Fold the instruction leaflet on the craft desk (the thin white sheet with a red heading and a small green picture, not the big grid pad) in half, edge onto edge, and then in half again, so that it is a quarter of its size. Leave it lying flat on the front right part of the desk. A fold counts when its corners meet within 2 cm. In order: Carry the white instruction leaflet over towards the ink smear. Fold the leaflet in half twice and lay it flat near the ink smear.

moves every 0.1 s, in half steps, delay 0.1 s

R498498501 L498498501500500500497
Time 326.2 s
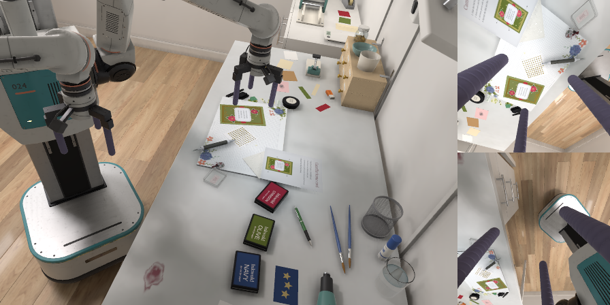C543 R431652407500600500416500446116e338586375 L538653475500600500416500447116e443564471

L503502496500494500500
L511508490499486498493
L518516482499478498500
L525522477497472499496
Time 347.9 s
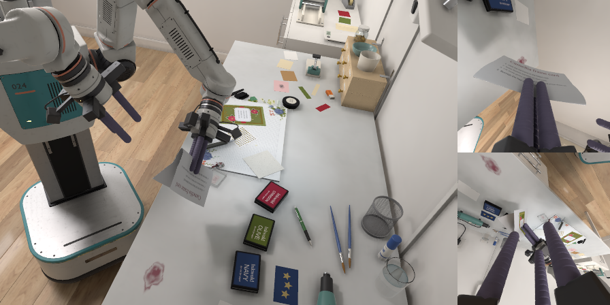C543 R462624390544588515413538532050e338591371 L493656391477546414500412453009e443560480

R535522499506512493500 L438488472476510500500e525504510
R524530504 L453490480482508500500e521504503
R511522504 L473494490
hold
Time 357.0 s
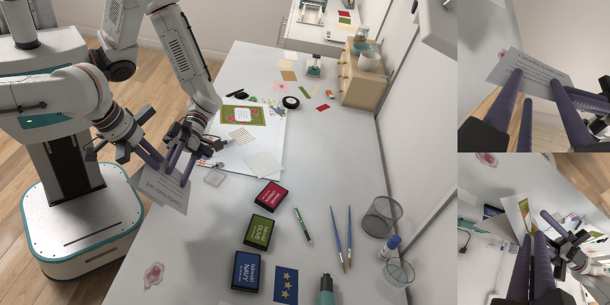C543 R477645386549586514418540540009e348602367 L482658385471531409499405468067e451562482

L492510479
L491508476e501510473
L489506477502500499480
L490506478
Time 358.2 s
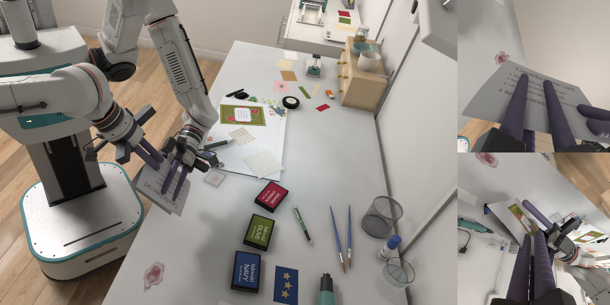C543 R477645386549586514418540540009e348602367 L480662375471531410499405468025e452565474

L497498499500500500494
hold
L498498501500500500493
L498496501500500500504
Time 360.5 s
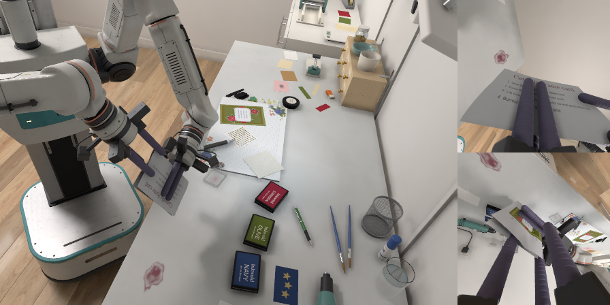C543 R474642383549586514418540540050e346601366 L480662375471531409506406466009e454565476

R546472461 L498498501523476571500
R556490465 L501498502525474577500e530506526
R559504470 L499498503526472578500
R555516476 L496498500524472579500e531508523
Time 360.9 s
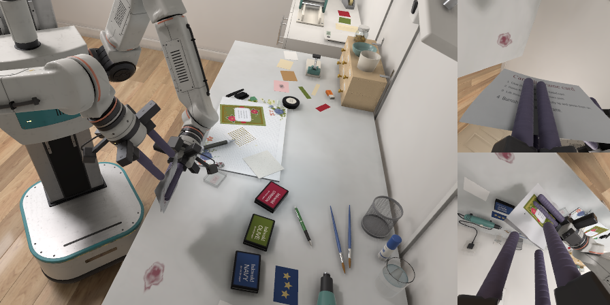C543 R483636375548586514417540540050e355601371 L480662375471531410557429458009e459566481

R547526487 L496498502524474579500
R542534496 L498498501524474579500e530510521
R534540502 L498496501526474578500
R525544506 L496496502523476571500
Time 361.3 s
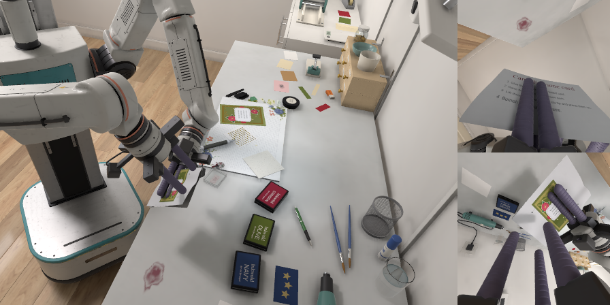C543 R494641371548586514417539540050e367606375 L480662375471531409592484465009e465567487

R520544508 L496498502512486539500
R518542509 L496498500500500500500e498500487
R511530508 L497498499491510471500e488496479
R504516505 L497498499488514455500
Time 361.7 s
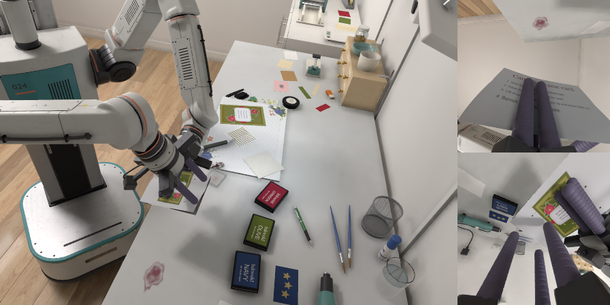C543 R500652373548586514417540540050e372611375 L480662375471531409595516474009e468568490

R501506502 L498498501482518444500
L498496501479522437500e483498473
R495498503 L496498502478524431500
R492496502 L496498500476526425500
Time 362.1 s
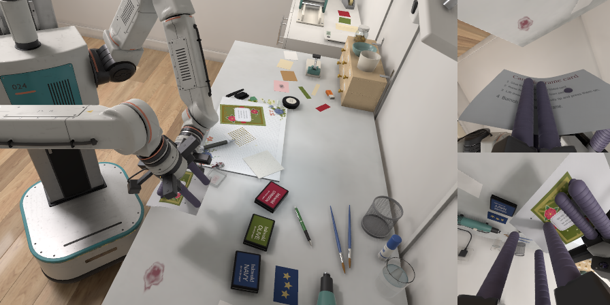C543 R501654373549586514418540540050e373612375 L480662375471531409589474462009e464567486

R492494502 L498496501475526423500e477498466
R490496502 L498496501476526421500
R488496503 L497498499476526421500
R488496503 L497498499476528421500e473502462
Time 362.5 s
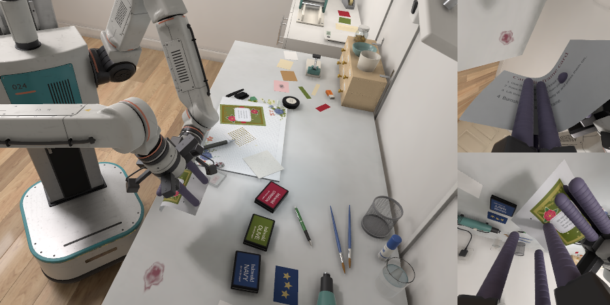C543 R500654374549586514418540540050e371612374 L480662375471531410550424458009e458566480

R486498504 L498496501475528419500
R485500505 L497496499472528418500e470504461
R483500506 L498496501471528416500
R483502506 L498496501473528415500e470506459
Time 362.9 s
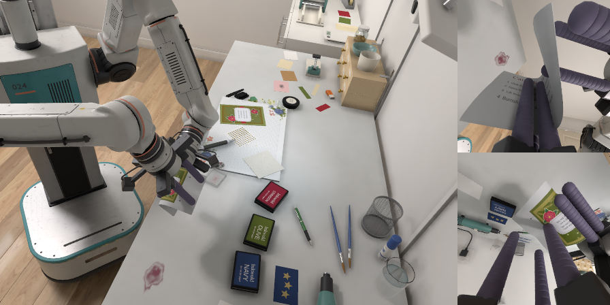C543 R497653374549586514418540540050e369611373 L480662375471531410488405471009e451566473

R484502508 L498498501475526419500
R483502506 L497498499475526423500e473512462
R481504507 L498498501477524429500
R480504509 L498496501479522432500
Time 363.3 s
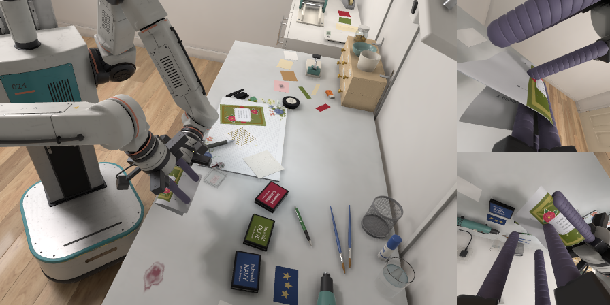C543 R494654375549586514418540540050e365610371 L480663375471531410431427497009e444567466

R480506509 L498496501480520439500e478512468
R480508509 L500496500481518447500
R483512510 L500496500488514461500
R487516510 L502496499492508475500
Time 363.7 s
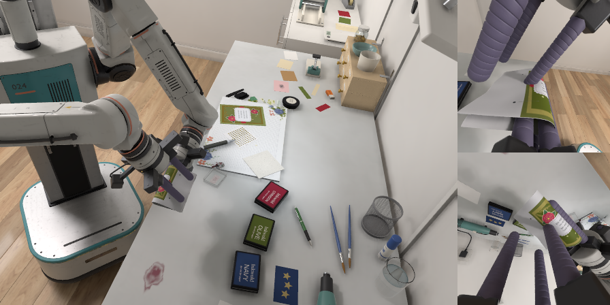C543 R491655377549586514418541540050e361610369 L479663375471531410407467519009e439569460

R490518511 L502494499495504485500
R492520511 L502492499496502491500
R493522512 L502490499497502495500
R494526512
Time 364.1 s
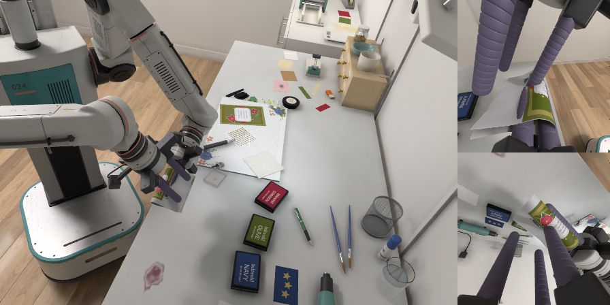C543 R489656378550586514418541540050e359610367 L479663376471531410405481524009e437569458

hold
R495522509 L505486496
hold
hold
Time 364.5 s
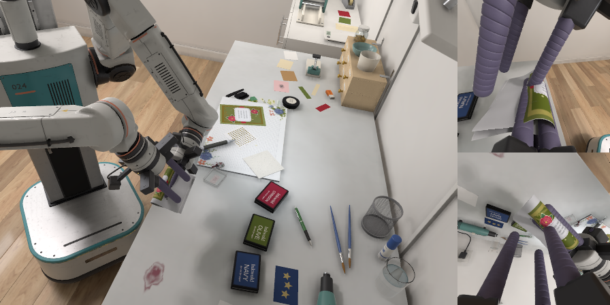C543 R489657378550585514418541541050e359611367 L479664376470531410405481525008e438570458

R480502505
R462480498e473482495
R443458492
R431446486499498503512
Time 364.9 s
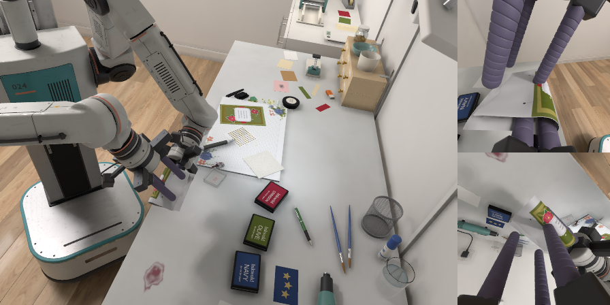C543 R485654377550586514418541541050e356609366 L479663375470531410405483525008e437569458

R423454477 L500496500
R412466469501500502528
R406482465 L496502495505496502500
R403492464501498502516 L495506489512494506500e489502496
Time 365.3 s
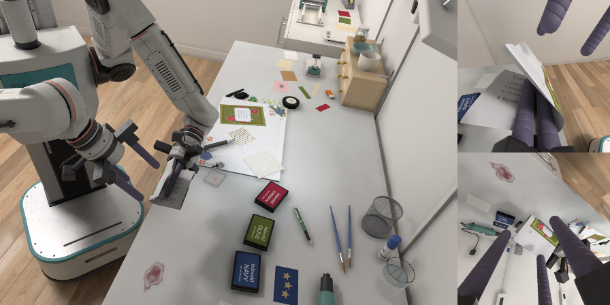C543 R467645372549586514418541541078e341604363 L480662375471531410405482525008e438569458

R401498463 L492510484518492509500e492498502
R403498464500500500514 L493514481521492512500e490498502
R409496466 L492516477527490514500e486500498
R417498469499500503508 L490518474531488514500e488498499
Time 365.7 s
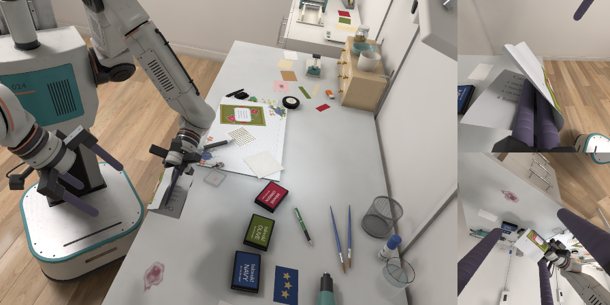C543 R446645364550586514418541540108e320606359 L479665371473542413406471516008e435569459

R433498474 L490526474532488511500e493500494
R449498482 L495540476533488509500e499508485
R474498492 L497564479535492503500e513518476
R493498499 L499582485534496497500e523526469
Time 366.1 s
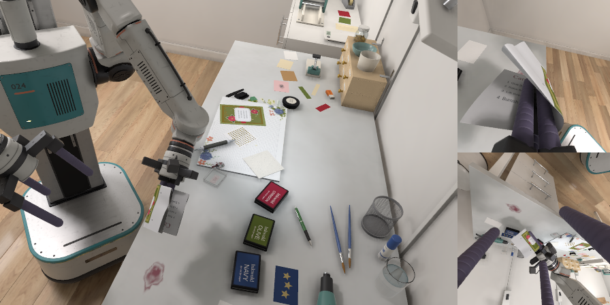C543 R433645358549586514418541540116e306608359 L477673365476560424408462499008e433569458

L505586491525498492500e526530466
R501498502500500500500 L505582496517498494500e531532468
L500566500511500495500e529528473
L498544501505500497522e518522476
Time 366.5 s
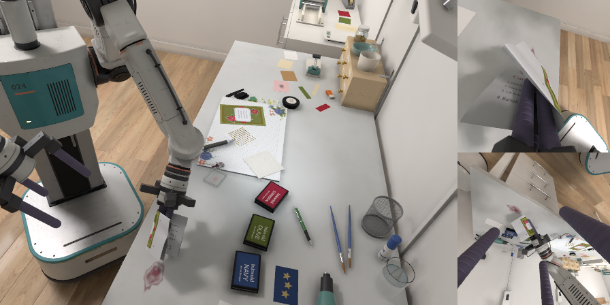C543 R433645358549586514418540540116e305609359 L477692362479573435406466492008e439574452

L497516499504500498500
L499496498504500498500
L500492504504500498500
L503496512504500498500
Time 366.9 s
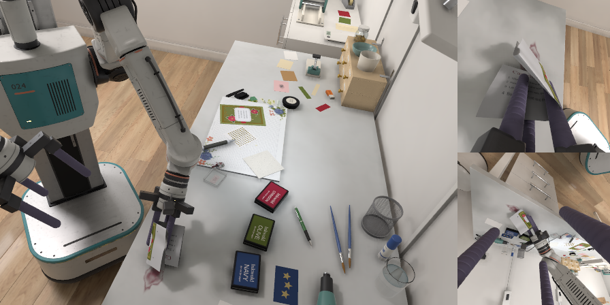C543 R433645358549586514418540540116e305609359 L477695362480576438406468491031e440577449

L507498523505500497500e506496508
L509498533508500498500e515492517
L512496539510500498500
L513496541510500498500
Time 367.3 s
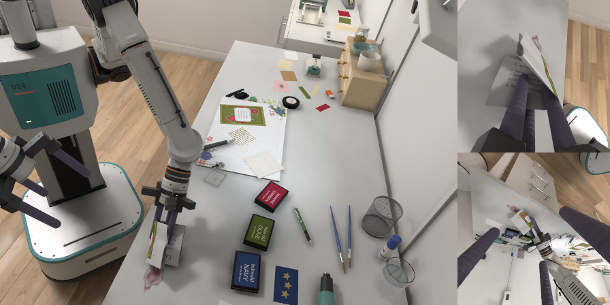C543 R433645358549586514418540540116e305609359 L479695367481579442405469489031e440575452

L511496541510500498500
R499498503 L513500541512500497500
L513506541512500497500
L512510539512500497500e497500499
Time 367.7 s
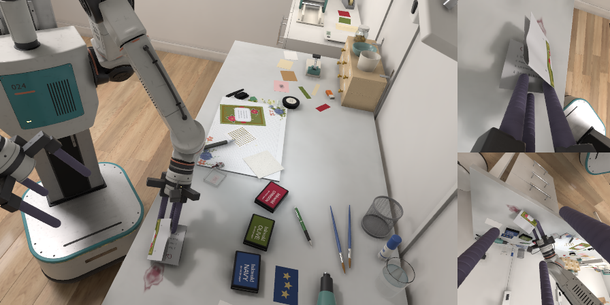C543 R433645358549586514418540540116e305609359 L482695376483584448405473487031e438573453

L512510539511500495500e504498505
L513506541511500495500e501498502
L511502541510500498500
L511496541510500498500
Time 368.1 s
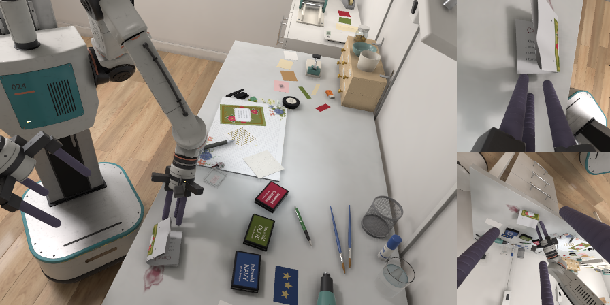C543 R433645358549586514418540540116e305609359 L484697384486588455404477485031e437572455

L512482545512500497500
L512464548514500496505e478484519
L504438540517500494500e470474534
L491418528520500495511e454474533
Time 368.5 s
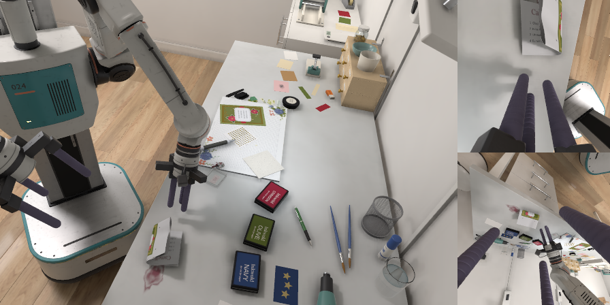C543 R433645358549586514418540540116e305609359 L487692394488592464403481482031e433569458

L478420515521494499500e452484520
L470434501523488502500e465492510
L466460489523482507500e485502496
L465484483523478511504e502510481
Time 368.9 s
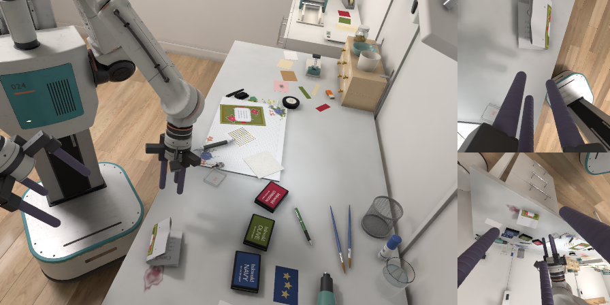C543 R432645358549586514418540540116e305609359 L482676396491597478405485473042e423564464

L464494480524476513500e513514476
L464494480523476511500e520514477
L463492482521476512500e525514479
L463492482521474512504e530514479
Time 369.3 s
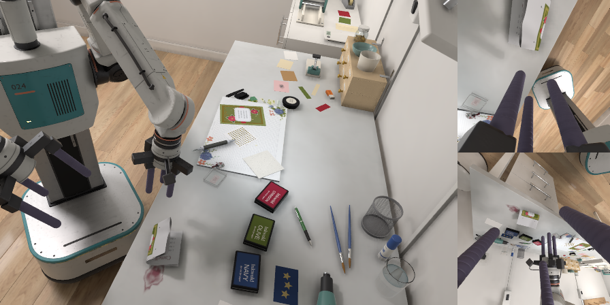C543 R433645358549586514418540540116e306609359 L474675391485599494413484454046e424566461

L465492481521474512500e534516477
L464494480521476512503e540518477
L461502465518482514500e556526473
L460510453514486516500e556534465
